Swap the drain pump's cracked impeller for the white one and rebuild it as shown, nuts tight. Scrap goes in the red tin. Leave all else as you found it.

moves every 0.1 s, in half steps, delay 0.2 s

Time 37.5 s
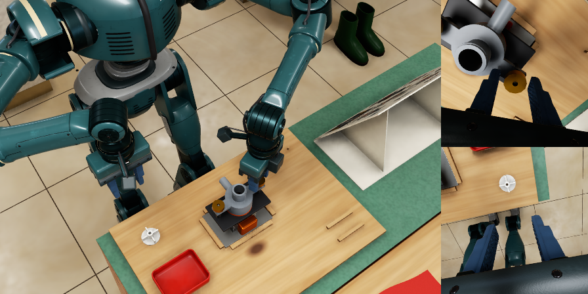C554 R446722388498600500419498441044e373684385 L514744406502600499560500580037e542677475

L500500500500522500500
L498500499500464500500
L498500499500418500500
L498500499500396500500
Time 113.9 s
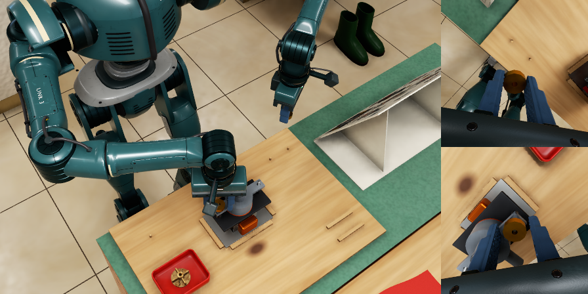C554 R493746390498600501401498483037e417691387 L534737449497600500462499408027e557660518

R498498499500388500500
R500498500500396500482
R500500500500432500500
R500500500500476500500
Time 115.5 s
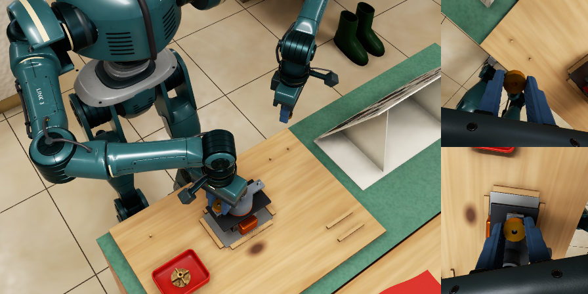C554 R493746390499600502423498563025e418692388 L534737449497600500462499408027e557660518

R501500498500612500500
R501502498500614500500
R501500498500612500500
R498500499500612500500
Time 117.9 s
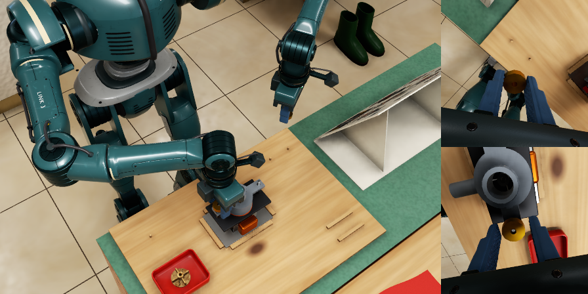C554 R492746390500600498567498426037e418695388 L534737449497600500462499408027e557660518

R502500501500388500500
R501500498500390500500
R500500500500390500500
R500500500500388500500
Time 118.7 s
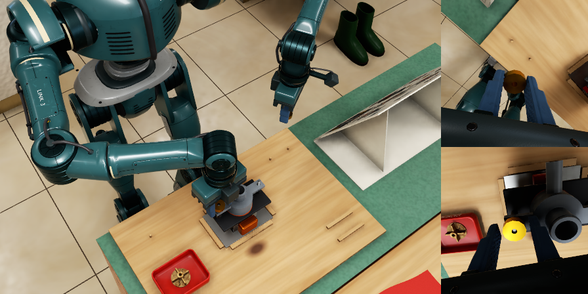C554 R493746389502600500568498573037e418693388 L534737449497600500462499408027e557660518

R498500499500388500500
R500500500500388500500
R500500500500390500500
R501500498500390500500
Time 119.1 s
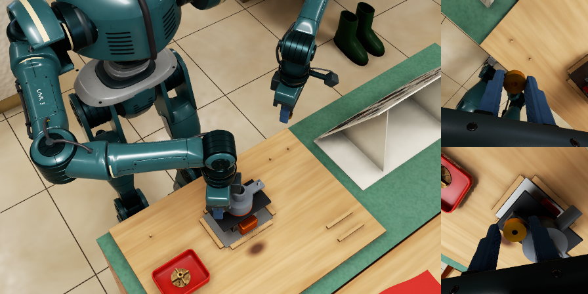C554 R493747390501600502492498600037e418692388 L534737449497600500462499408027e557660518

R500500500500388500500
R500500500500390500500
R500500500502390501500
R500500500502388501500
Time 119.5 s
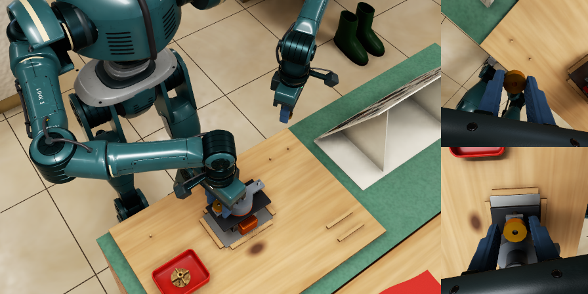C554 R493746390499600502421498562037e418692388 L534737449497600500462499408027e557660518

R500500500500388500500
R500500500500390500500
R500500500500390500500
R500500500500388500500
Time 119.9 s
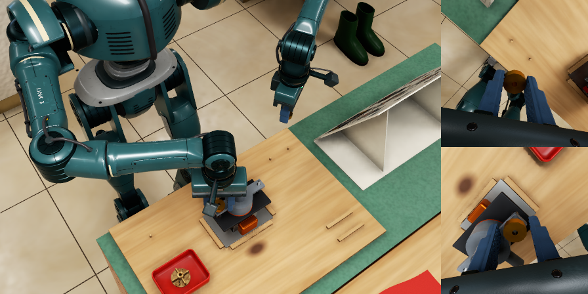C554 R493746390498600501403498474037e418691388 L534737449497600500462499408027e557660518

R500498500500388500500
R500498500500396500482
R499500502500432500500
R499500502500476500500
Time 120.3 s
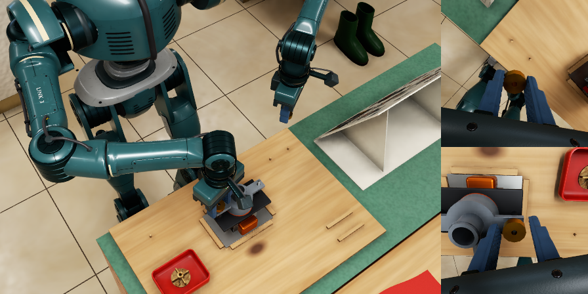C554 R493746390498600499445498417037e418691388 L534737449497600500462499408027e557660518

R500500500500536500500
R500500500500586500500
R500500500500610500500
R500500500500614500490
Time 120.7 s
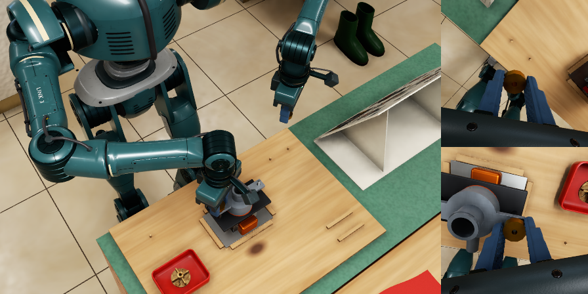C554 R493746391498600499436498423026e418691388 L534737449497600500462499408027e557660518

R500500500500612500500
R500500500500612500500
R501500498500612500500
R501500498500614500500
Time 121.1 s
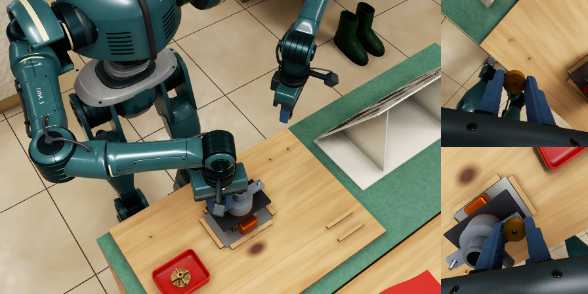C554 R493746390498600501401498485026e417691388 L534737449497600500462499408027e557660518

R501500498500614500500
R500500500500612500500
R500500500500612500500
R501500498500614500500
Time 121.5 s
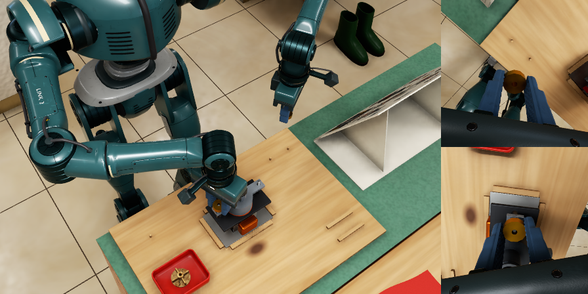C554 R493746390499600502423498564026e417692388 L534737449497600500462499408027e557660518

R501500498500614500500
R501500498500612500500
R501500498500612500500
R501500498500612500500
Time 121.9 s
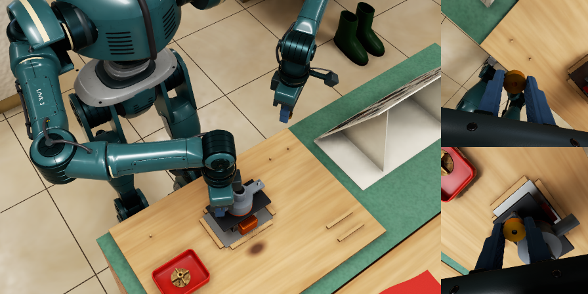C554 R493746390501600502496498600026e418693388 L534737449497600500462499408027e557660518

R501500498500614500500
R499500497500614500500
R499500497500612500500e498500499
R501500498500612500500
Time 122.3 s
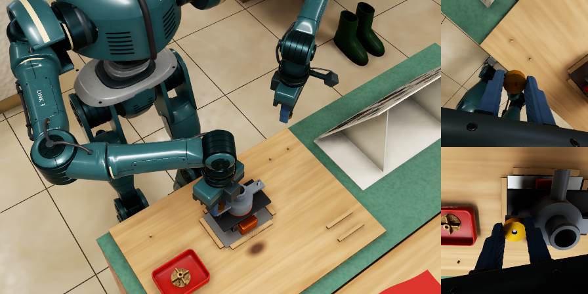C554 R493746390502600500572498570026e418694388 L534737449497600500462499408027e557660518

R501500498500614500500
R499500497500614500500
R499500497500612500500
R501500498500612500500
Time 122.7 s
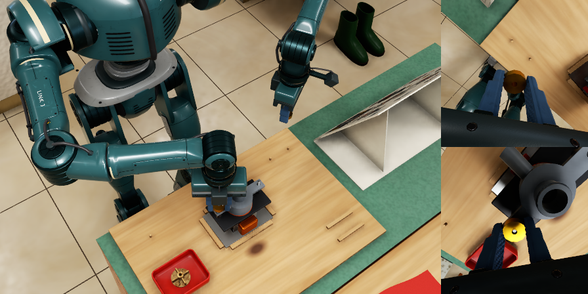C554 R492746390502600499599498483026e418694388 L534737449497600500462499408027e557660518

R501500498500614500500
R501500498500606500500
R501500498500566500500
R501500498500524500500
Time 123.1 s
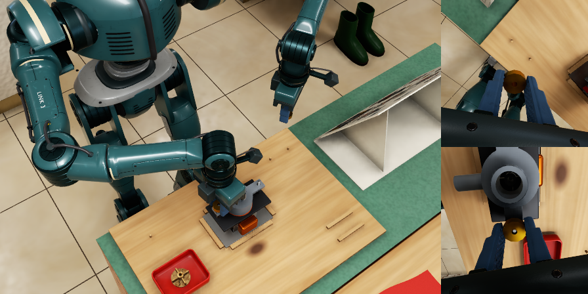C554 R492747390500600498562498422026e418695388 L534737449497600500462499408027e557660518

hold
hold
R501500498500496500515
R501500498500484500511
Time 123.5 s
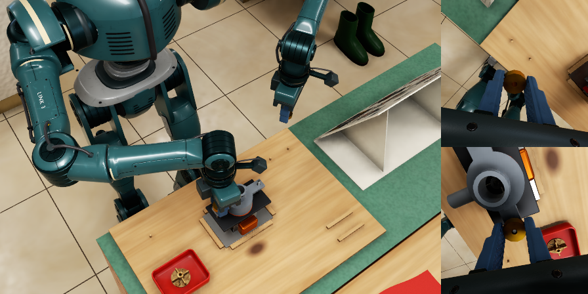C554 R492747390500600498546498411026e418696388 L534737449497600500462499408027e557660518

R500500500500446500500
R499500502500410500500
R499500502500392500500
R500500500500390500500
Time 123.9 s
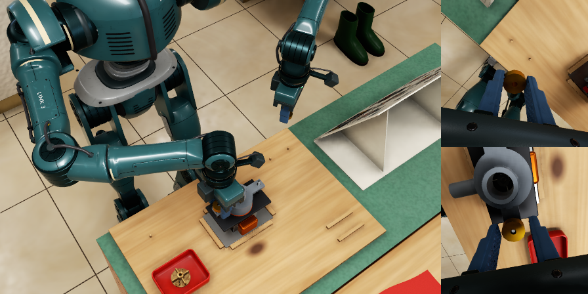C554 R492747390501600498575498433037e418695388 L534737449497600500462499408027e557660518

R500500500500390500500
R500500500500388500500
R500500500500388500500
R501500498500388500500
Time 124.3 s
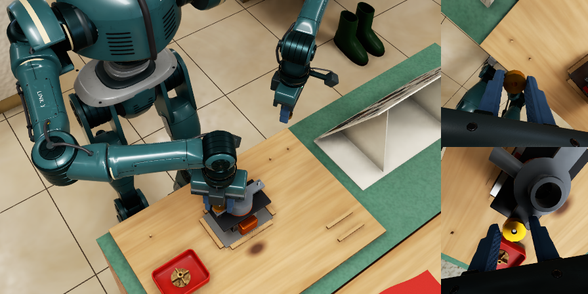C554 R492747390502600499600498499037e418694388 L534737449497600500462499408027e557660518

R500500500500388500500
R500500500500390500500
R500500500500390500500
R500500500500390500500
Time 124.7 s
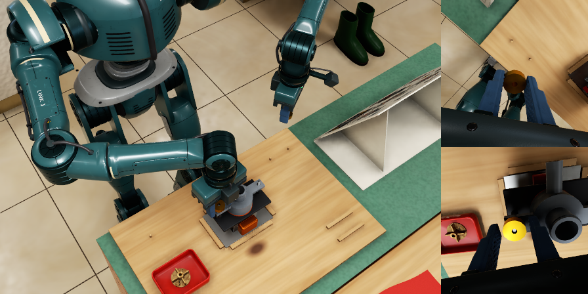C554 R493747390502600501568498573037e418693388 L534737449497600500462499408027e557660518

R500500500500388500500
R500500500501388498500
R500500500501388498500
R498498499500390500500
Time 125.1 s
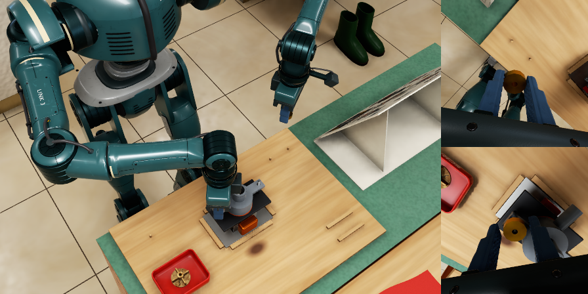C554 R493747390501600502492498600037e418693388 L534737449497600500462499408027e557660518

R500498500500390500500
R500500500500388500500
R500500500500388500500
R500500500500388500500
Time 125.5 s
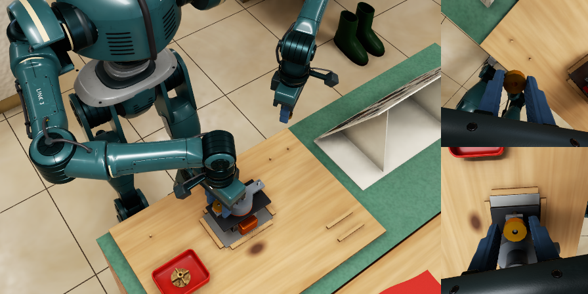C554 R493746390499600502421498562037e417692388 L534737449497600500462499408027e557660518

R500500500500390500500
R500500500500390500500
R500500500500388500500
R500500500500390500500
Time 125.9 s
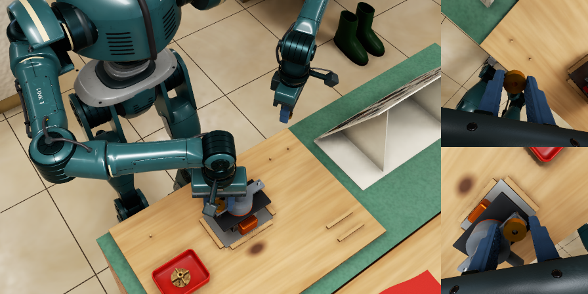C554 R493746390498600501401498484037e417691388 L534737449497600500462499408027e557660518

R500500500500390500500
R499500502498396499482
R499500502498430499500
R500500500500476500500
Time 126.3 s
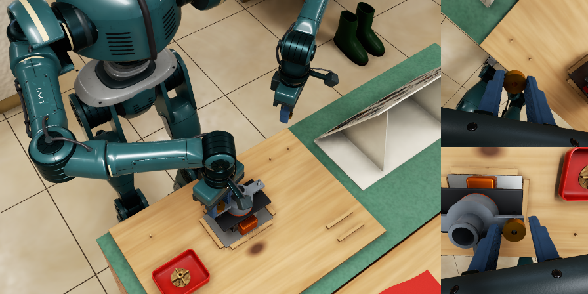C554 R493746390498600499444498417037e417691387 L534737449497600500462499408027e557660518

R501500498500538500500
R501500498500586500500
R501500498500608500500
R501500498500614500490
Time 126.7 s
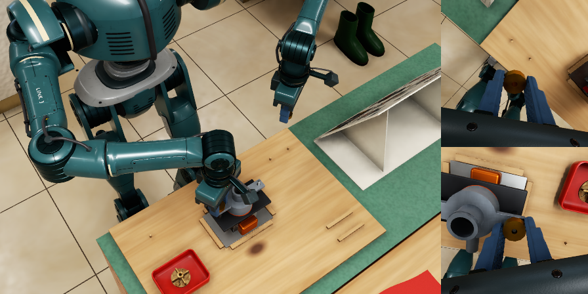C554 R492746391498600499445498417026e417691387 L534737449497600500462499408027e557660518

R501500498500614500500
R501500498500614500500
R501500498500614500500
R501500498500614500500
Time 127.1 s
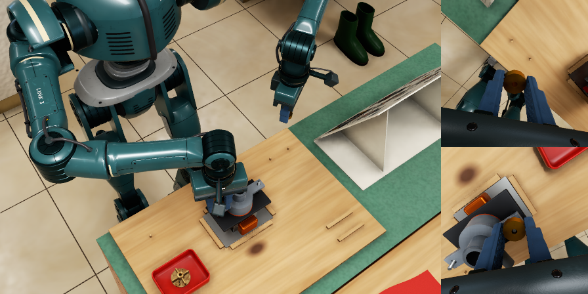C554 R493747391498600501401498485026e418691388 L534737449497600500462499408027e557660518

R499500497500612500500
R499500497500612500500
R499500497500614500500
R499500497500614500500e498494499
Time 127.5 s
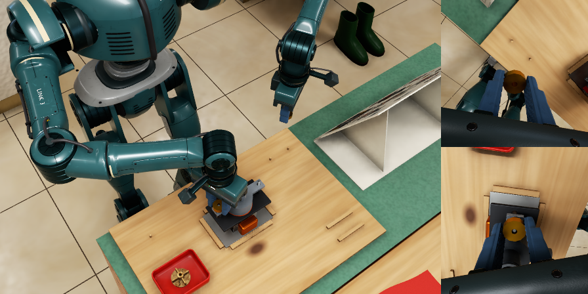C554 R493747390499600502423498563026e418692388 L534737449497600500462499408027e557660518

R499500497500614500500
R499500497500612500500
R498498499500612500500
R498498499500612500500
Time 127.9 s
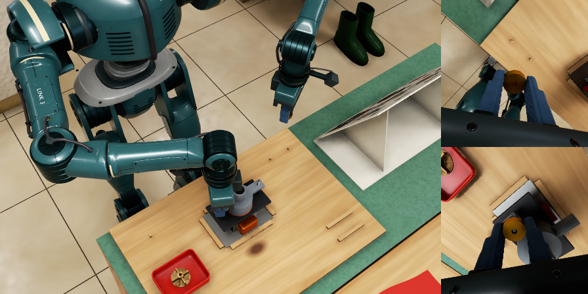C554 R493747390501600502496498600026e418692388 L534737449497600500462499408027e557660518

R498498499500614500500
R500500500500614500500
R500500500500612500500
R500500500500612500500
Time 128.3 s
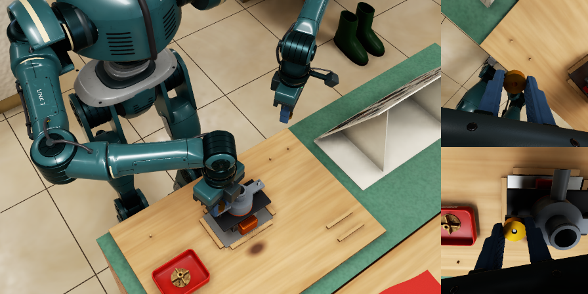C554 R493747390502600501571498570026e418692388 L534737449497600500462499408027e557660518

R500500500500614500500
R500500500500612500500
R500500500500612500500
R500500500500614500500
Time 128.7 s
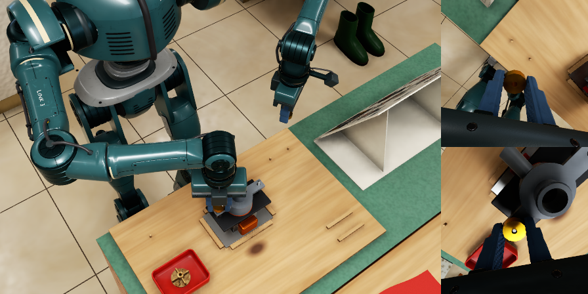C554 R492747390502600499600498494026e418693388 L534737449497600500462499408027e557660518

R500500500500612500500
R500500500500604500500
R500500500500566500500
R500500500500526500500
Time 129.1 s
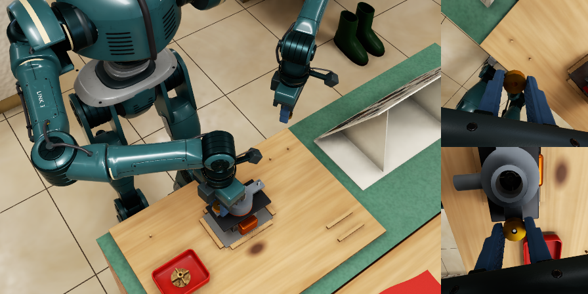C554 R492747390501600498563498422026e418695388 L534737449497600500462499408027e557660518

hold
hold
R500500500500496500514
R500500500500484500510
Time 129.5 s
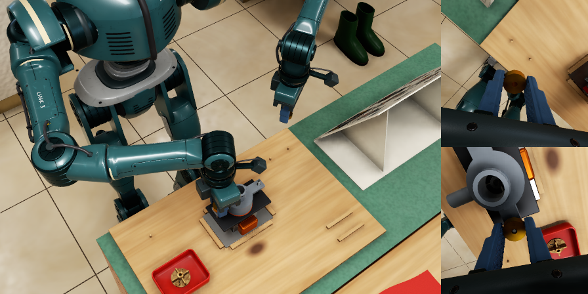C554 R492747390500600498546498411026e417695388 L534737449497600500462499408027e557660518

R500500500500450500500
R500500500500414500500
R500500500500398500500
R500500500500394500500
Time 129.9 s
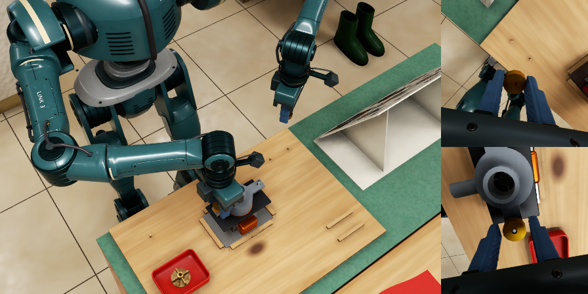C554 R492747390501600498567498426036e417695388 L534737449497600500462499408027e557660518

R500500500498392499500
R502500501498392499500
R500500500500394500500
R500500500500394500500
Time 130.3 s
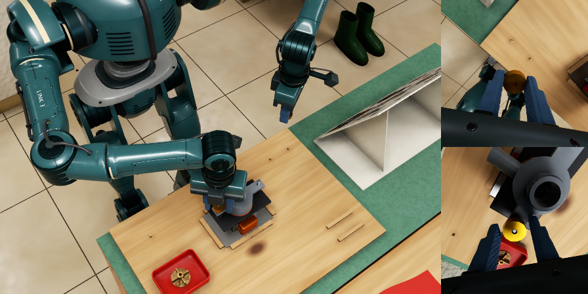C554 R492747390502600499600498506036e417694388 L534737449497600500462499408027e557660518

R500500500500392500500
R500498500500394500500
R500498500500394500500
R500500500500394500500
